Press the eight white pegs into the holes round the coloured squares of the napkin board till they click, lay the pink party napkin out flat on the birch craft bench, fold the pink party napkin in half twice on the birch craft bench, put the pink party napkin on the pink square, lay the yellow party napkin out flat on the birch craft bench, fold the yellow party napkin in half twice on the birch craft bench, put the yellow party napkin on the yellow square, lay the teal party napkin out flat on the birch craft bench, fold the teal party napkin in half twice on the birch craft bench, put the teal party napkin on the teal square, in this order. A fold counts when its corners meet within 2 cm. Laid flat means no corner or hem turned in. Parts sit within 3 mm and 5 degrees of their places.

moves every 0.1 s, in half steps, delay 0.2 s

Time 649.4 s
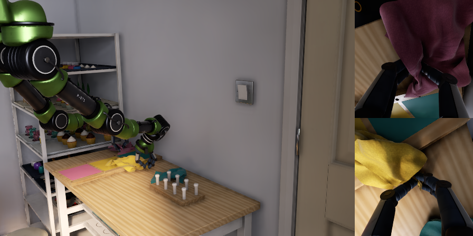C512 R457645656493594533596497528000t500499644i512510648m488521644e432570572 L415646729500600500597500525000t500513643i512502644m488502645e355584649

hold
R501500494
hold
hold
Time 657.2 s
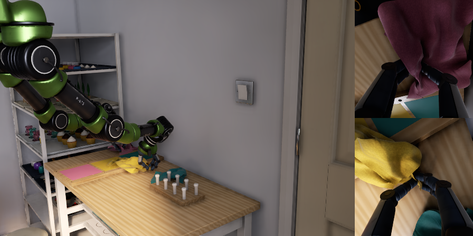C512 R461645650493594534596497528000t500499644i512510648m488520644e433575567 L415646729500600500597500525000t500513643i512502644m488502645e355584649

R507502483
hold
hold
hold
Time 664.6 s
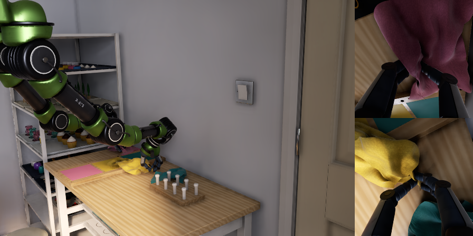C512 R464645645492593535596497529000t500499645i512510648m488520644e433577563 L416646727501600499597500524000t500513643i512502644m488502645e355585649

hold
R513502474
hold
hold
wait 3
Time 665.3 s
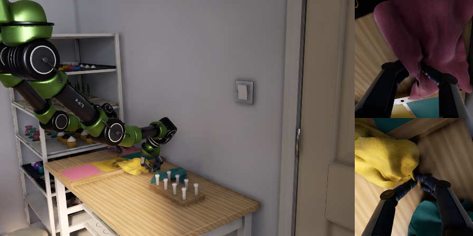C512 R464645645492593535596497529000t500499645i512510648m488520644e433577563 L416646727501600499597500524000t500513643i512502644m488502645e355585649

hold
hold
R515504474
R516504473
hold
R516504471
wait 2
R516504473
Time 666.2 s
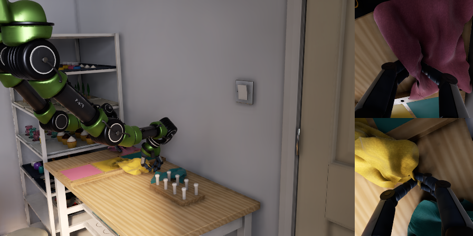C512 R465645645492593536596497529000t500499645i512509648m488520644e433577563 L416646727501600499597500524000t500513643i512502644m488502645e355585649

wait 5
R516504473
hold
R518504471
Ri500468482
R518504469
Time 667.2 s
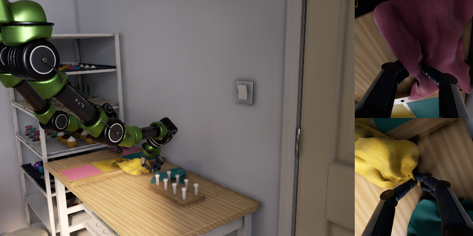C512 R465645645492593536595497530000t500499645i512509648m488520644e433577563 L417646727501600498597500524000t500514643i512502644m488502645e355585648

Rt500531477
Ri500468482
hold
hold
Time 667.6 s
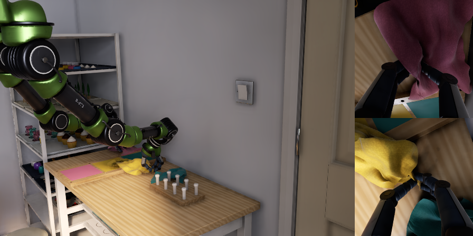C512 R465645644492593536595497530000t500499645i512509648m488519644e434577562 L417646727501600498597500524000t500514643i512502644m488502645e355585648

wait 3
R518504471
hold
R518502469
Ri500467481
R516504469
hold
hold
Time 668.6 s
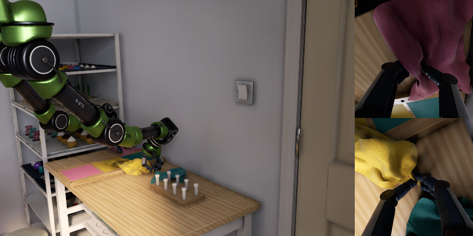C512 R466645644492593536595497530000t500499645i512509649m488519644e434578562 L417646727501600498597500524000t500514643i512502644m488502645e355585648

hold
R518504471
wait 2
R516504469
hold
R517504467m500488496
R516502473
